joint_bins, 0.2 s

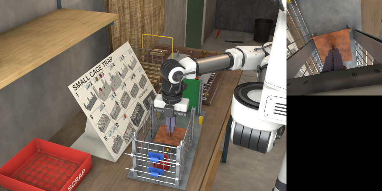R joints 97 98 -81 141 -78 89 -51, 514 -129 71, 1 0 -100, -100 -9 -1, 3. Torso joints 573. Base. Camera 237 714 732, 35 -78 -51, -92 -40 -2

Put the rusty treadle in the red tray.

128 130 133 126 133 130 127 0 128 128 128 128
